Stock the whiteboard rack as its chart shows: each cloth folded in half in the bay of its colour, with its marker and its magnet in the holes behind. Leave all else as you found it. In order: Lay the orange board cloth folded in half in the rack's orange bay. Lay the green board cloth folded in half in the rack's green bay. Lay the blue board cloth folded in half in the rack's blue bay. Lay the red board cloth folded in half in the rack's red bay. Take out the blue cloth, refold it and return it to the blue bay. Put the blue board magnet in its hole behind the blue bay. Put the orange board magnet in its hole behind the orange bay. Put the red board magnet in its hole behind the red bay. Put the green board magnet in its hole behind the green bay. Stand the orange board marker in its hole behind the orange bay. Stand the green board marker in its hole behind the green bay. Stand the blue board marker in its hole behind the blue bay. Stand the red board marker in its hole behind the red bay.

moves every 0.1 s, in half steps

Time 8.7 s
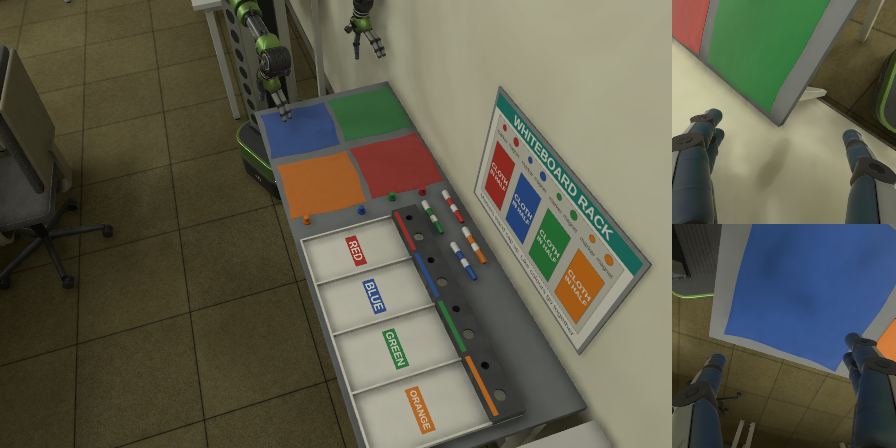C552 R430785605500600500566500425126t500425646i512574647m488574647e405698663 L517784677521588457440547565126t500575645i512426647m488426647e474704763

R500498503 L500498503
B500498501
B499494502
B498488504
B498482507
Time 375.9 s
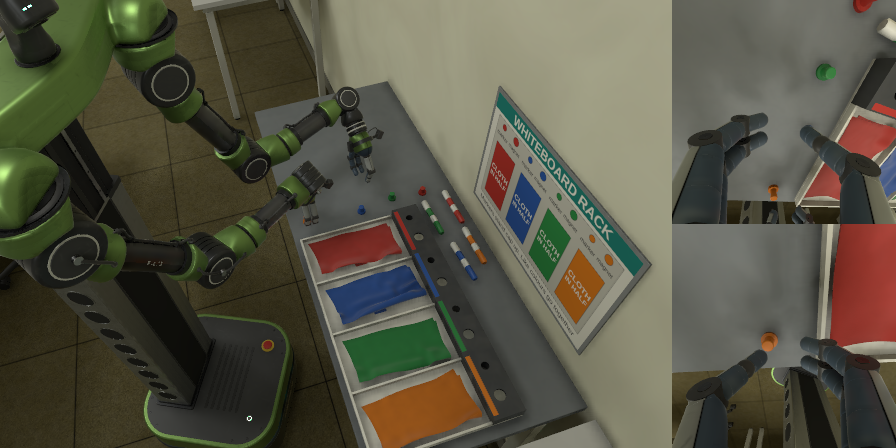C552 R463796491500600500533500406035t500473646i512526647m488525647e416731407 L507790526506599484550483415035t500526646i512474646m488475647e427741495

R486514532
R489510523
hold
L497498500
hold
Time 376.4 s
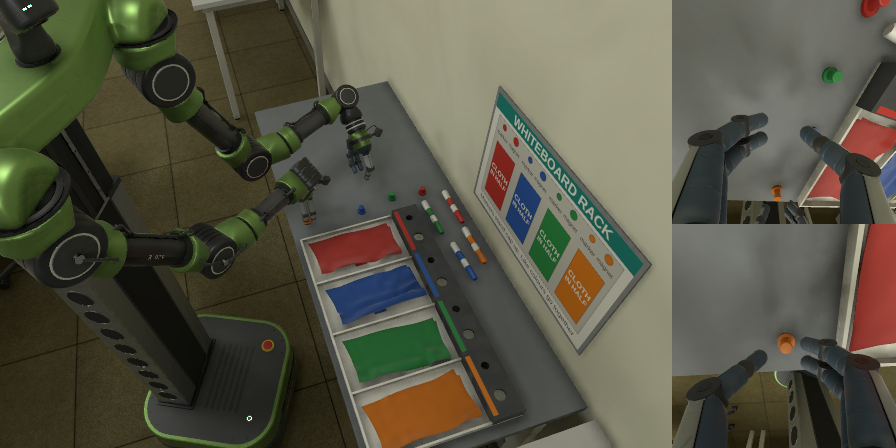C552 R462799496500600500533500406035t500473646i512526647m488525647e417729410 L507790528506599484551483416035t500526646i512474646m488475647e428741496

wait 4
L498496497
hold
hold
hold
R496508498 L499498498
R496518498
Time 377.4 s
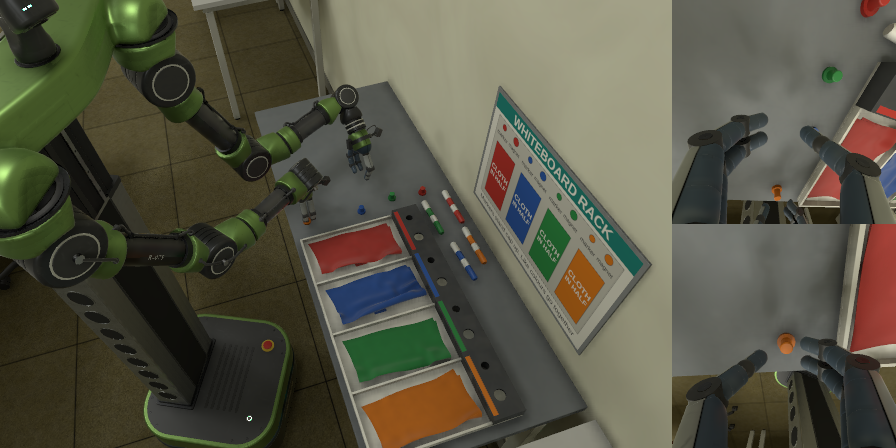C552 R462799496500600500533500406035t500473646i512526647m488525647e417729410 L507790528506599484551483416035t500526646i512474646m488475647e428741496

R493528498
R494530499
R494528499
R496522498
hold
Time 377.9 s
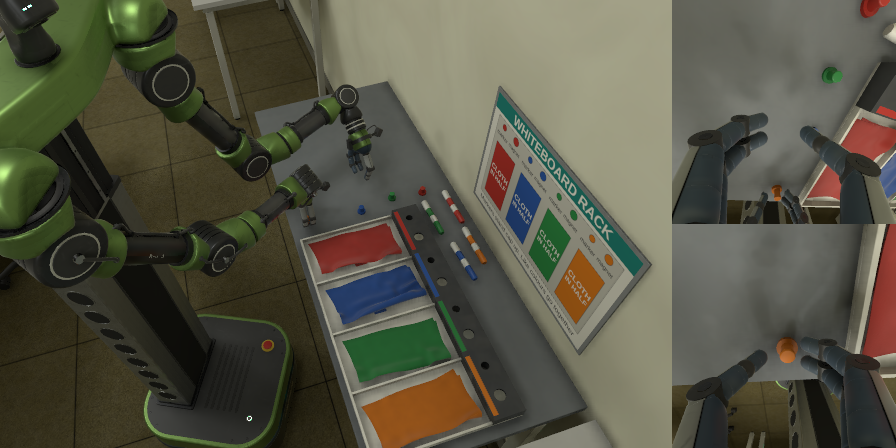C552 R461805496500600500533500406035t500473646i512526647m488525647e417728411 L507790528506599484551483416035t500526646i512474646m488475647e428741496

hold
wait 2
Rt500505500i500495500m500494500
hold
Rt500505500i500495500
Rt500505500i500495500m500494500
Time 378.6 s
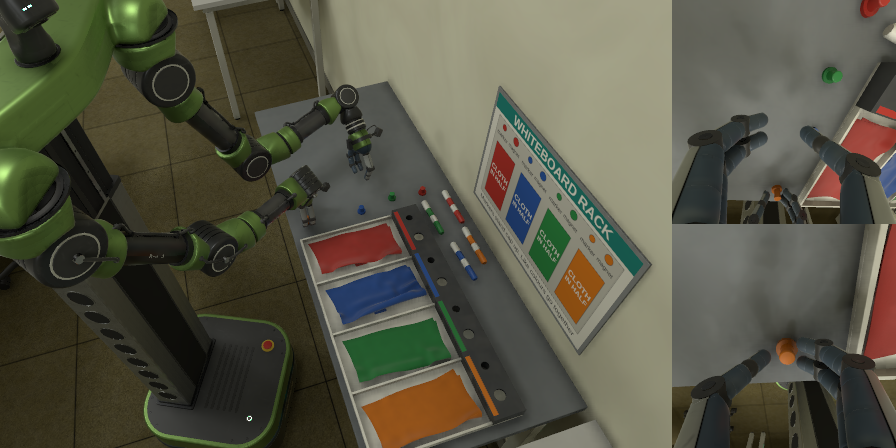C552 R461806496500600500533500406026t500477646i512522647m488520647e417728411 L507790528506599484551483416035t500526646i512474646m488475647e428741496

Rt500505500i500495500m500494500
Rt500505500i500495500m500494500
Rt500505500i500495500m500494500
Rt500505500i500495500m500494500
Rt500505500i500495500m500494500
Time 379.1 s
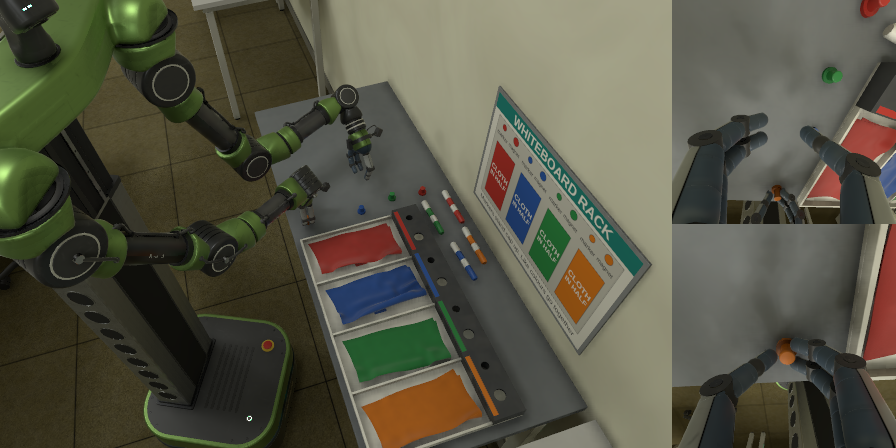C552 R461806496500600500533500406011t500485646i512515647m488512647e417728411 L507790528506599484551483416035t500526646i512474646m488475647e428741496

Rt500505500i500494500m500494500
Rt500503500i500494500m500494500
Rt500503499i500498499m500497499
Rt500507496i500495497m500496497
Rt500510495i500493496m500494496
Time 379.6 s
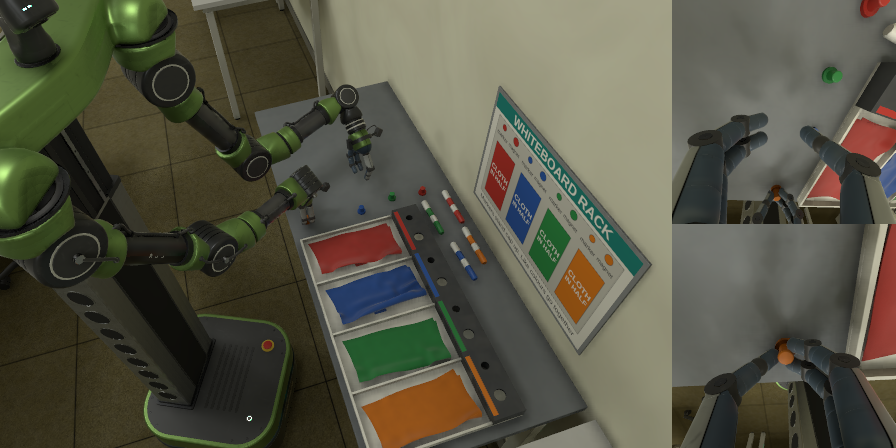C552 R461806496500600500533500406006t500487646i512512647m488508648e417728411 L507790528506599484551483416035t500526646i512474646m488475647e428741496

hold
Ri500491497
Rm500494498
hold
hold
